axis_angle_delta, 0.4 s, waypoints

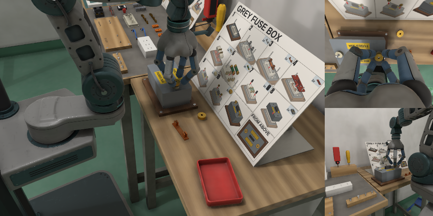R 426 -108 112, 0 1 -100, -82 -58 0, 29, tips 0 -24 157, 24 0 158, 0 24 157, -24 0 157. Base. Camera 29 -737 633, 37 66 -65, 87 -49 0

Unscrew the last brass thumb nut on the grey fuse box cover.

position: -0.1 0.0 -0.8; rotation: -0.01 0.01 -1.00 37.3; gripper: 2.9; thumb: 0.0 0.0 0.0; index: 0.0 0.0 0.0; middle: 0.0 0.0 0.0; ring: 0.0 0.0 0.0
base: 0.0 0.0 0.0
